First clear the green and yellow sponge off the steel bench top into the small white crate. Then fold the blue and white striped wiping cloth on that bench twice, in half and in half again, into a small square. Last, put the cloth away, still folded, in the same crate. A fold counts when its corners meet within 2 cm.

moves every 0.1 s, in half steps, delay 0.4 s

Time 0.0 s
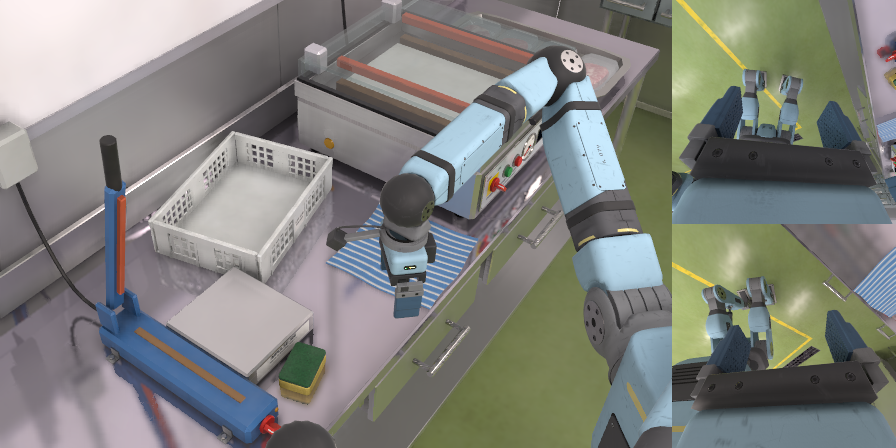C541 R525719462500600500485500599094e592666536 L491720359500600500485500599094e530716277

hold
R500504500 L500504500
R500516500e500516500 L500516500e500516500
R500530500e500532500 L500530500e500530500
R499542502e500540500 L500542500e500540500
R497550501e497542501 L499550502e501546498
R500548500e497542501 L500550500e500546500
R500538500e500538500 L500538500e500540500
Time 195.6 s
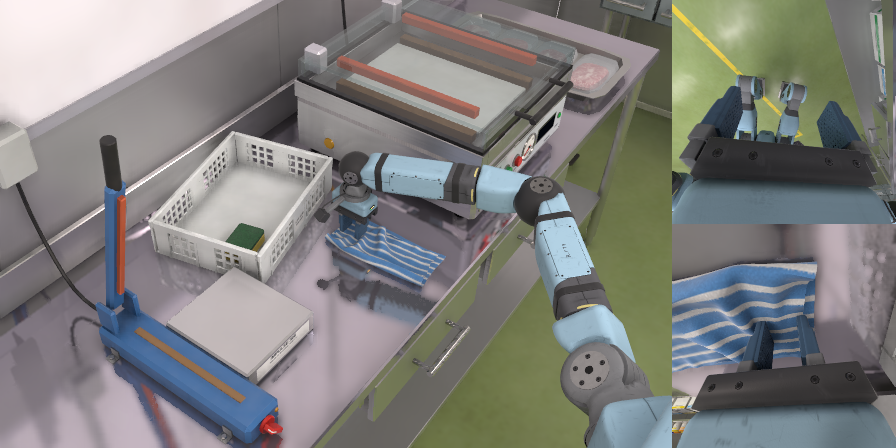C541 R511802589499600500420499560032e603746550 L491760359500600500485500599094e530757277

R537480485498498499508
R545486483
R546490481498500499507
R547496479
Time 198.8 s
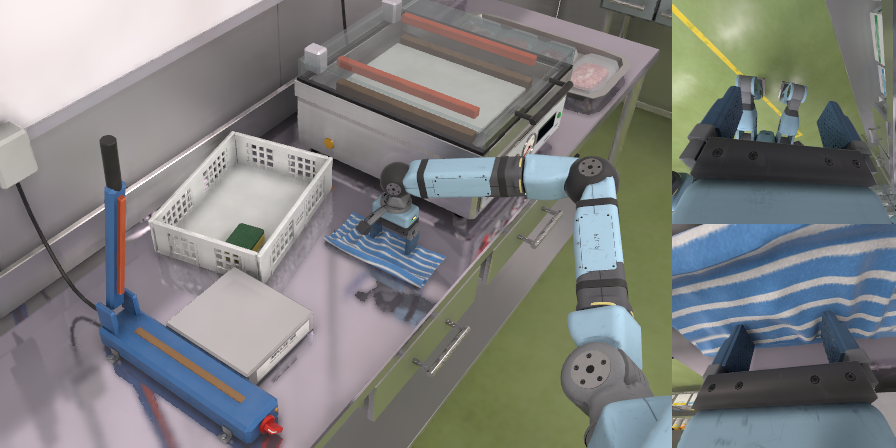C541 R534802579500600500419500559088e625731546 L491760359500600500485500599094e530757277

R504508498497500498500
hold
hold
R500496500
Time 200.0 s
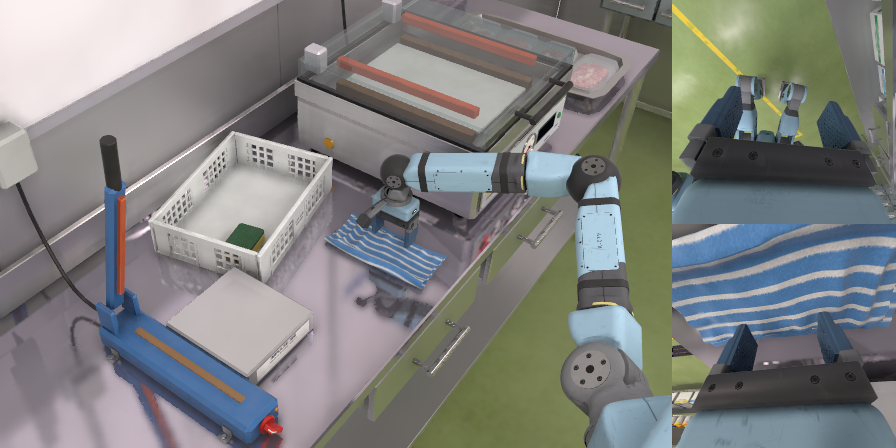C541 R533796579501600500419501559076e625730546 L491760359500600500485500599094e530757277

R450504526500500500491
R458510524
R468516518502500501500
R480520509
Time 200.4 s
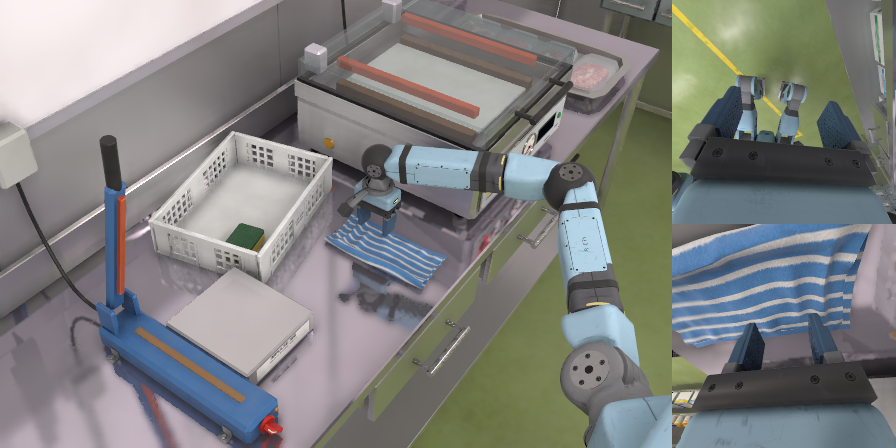C541 R523795586501600499420502559056e616736548 L491760359500600500485500599094e530757278

R493522503
R500514500
R500504500500500500503
hold
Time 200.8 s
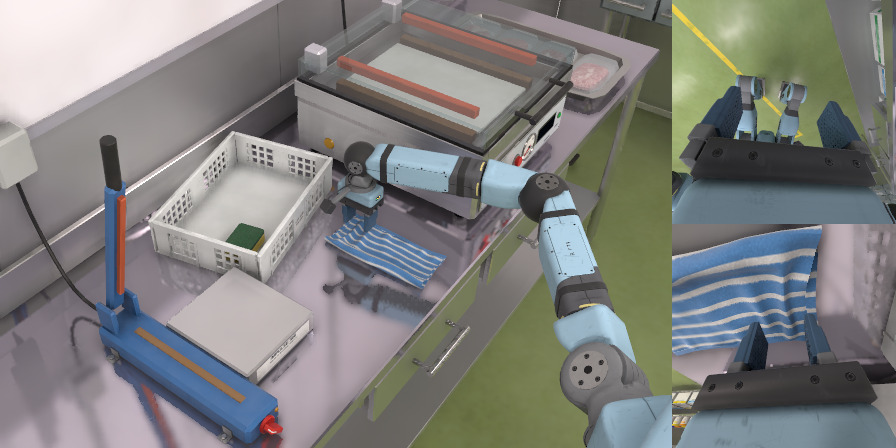C541 R514798590501600499420501559047e604745550 L491761359500600500485500599094e530757277

hold
R500500500500500500496
hold
hold
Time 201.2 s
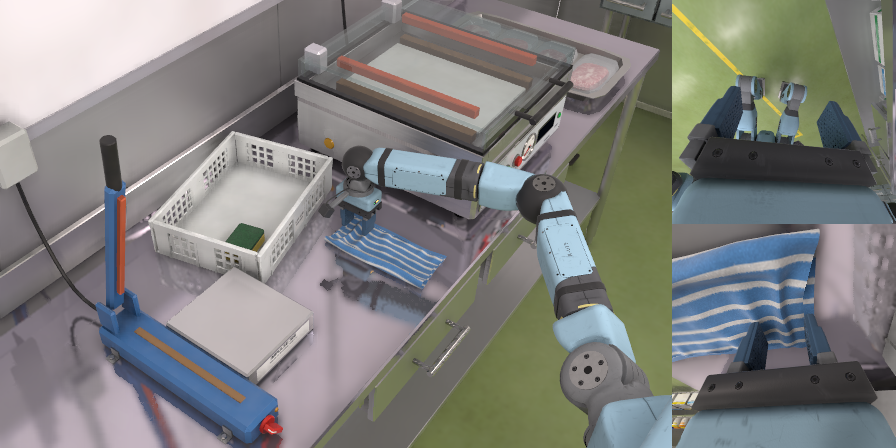C541 R514800590501600499420501559047e604745550 L491760359500600500485500599094e530757277

R504502498500500500514
R509506496500500500505
R509508496
R504510498
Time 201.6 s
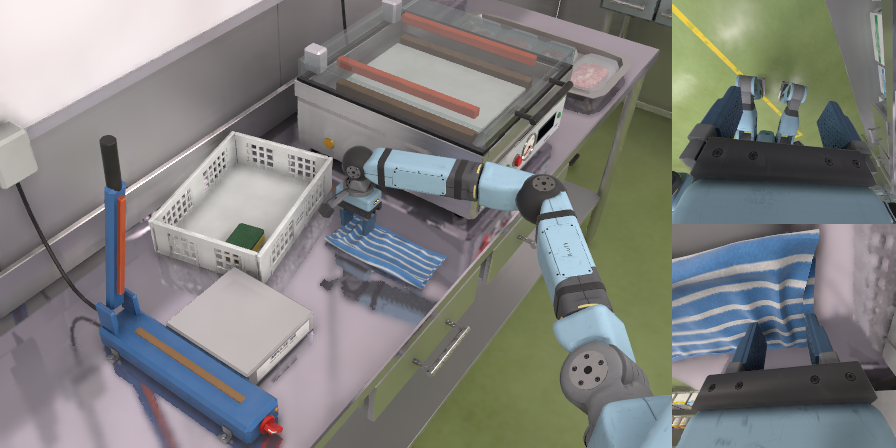C541 R514800590501600499420501559045e604745550 L491761359500600500485500599094e530757277

R501512498502500501500
R500510500
R500506500
R500506500498500499500
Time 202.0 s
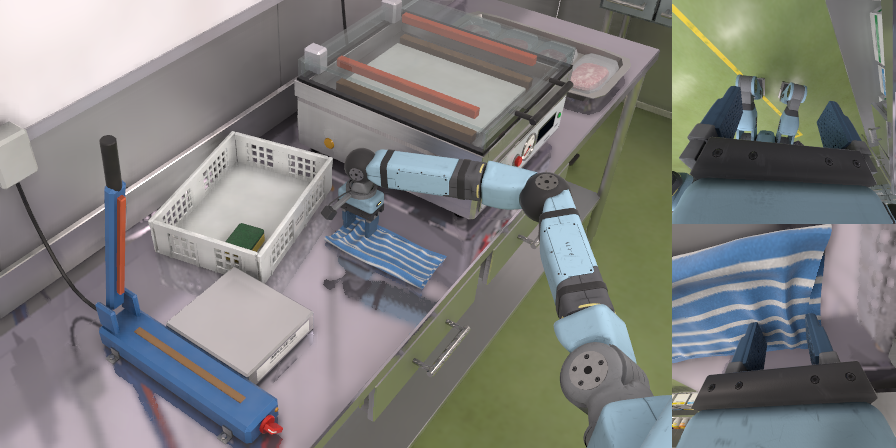C541 R515801590501600499420501559050e605744550 L491760359500600500485500599094e530757277

hold
hold
hold
R500508500
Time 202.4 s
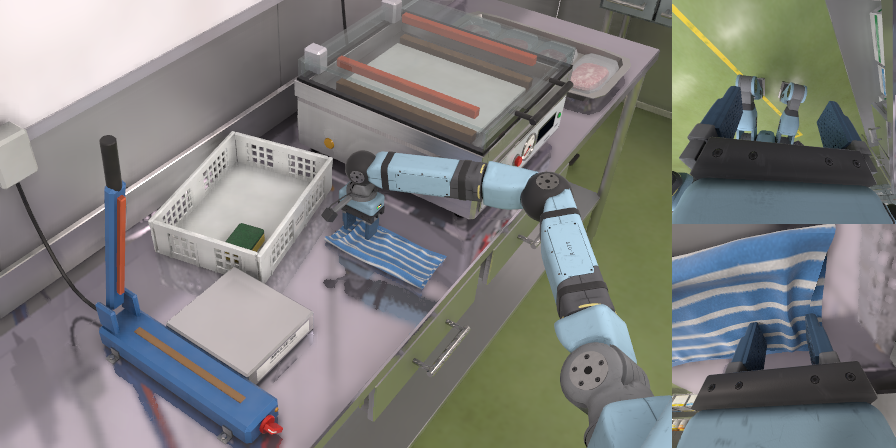C541 R515802590500600500420500559050e606743550 L491760359500600500485500599094e530757277

hold
hold
hold
hold
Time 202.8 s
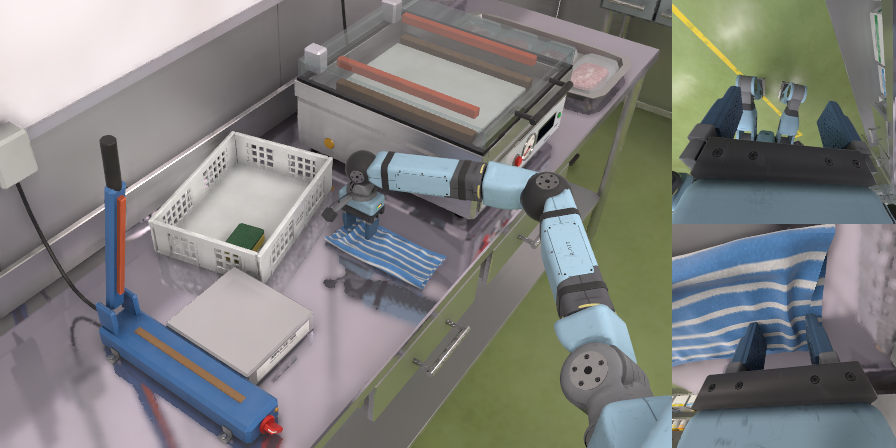C541 R515802590500600500420500559050e606743550 L491761359500600500485500599094e530757277

hold
hold
R499508502498500499506
R496508502500500500500
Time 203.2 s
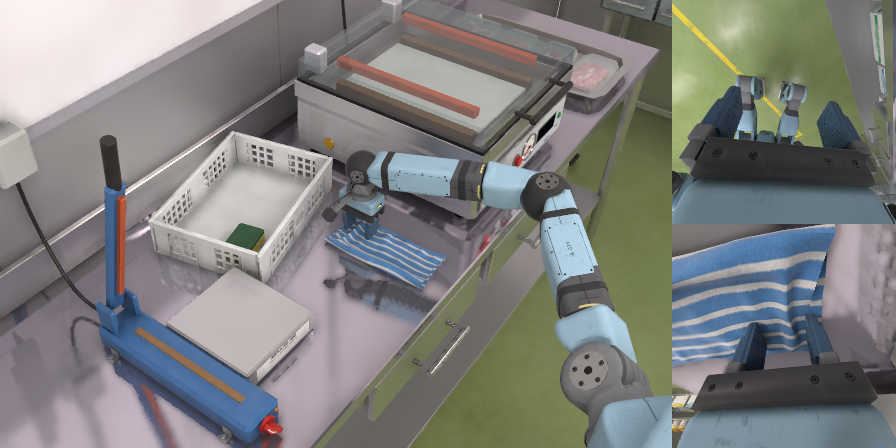C541 R515802590500600500420500559050e606743550 L491760359500600500485500599094e530757277

R495508504500500500509
R493508503
hold
hold
